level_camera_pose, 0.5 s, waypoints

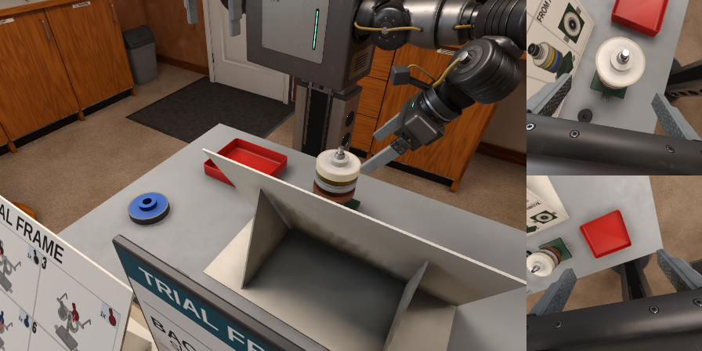R -97 183 698, 0 100 0, -76 0 65, 110. L 215 361 524, -51 83 24, 43 0 90, 110. Camera 553, 1 63 78, 100 -1 0
R476546424500600500424500565110 L554590381449583524543500590110

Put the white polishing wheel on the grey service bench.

R476546425500600500424500565110 L544598388448582524543500590110
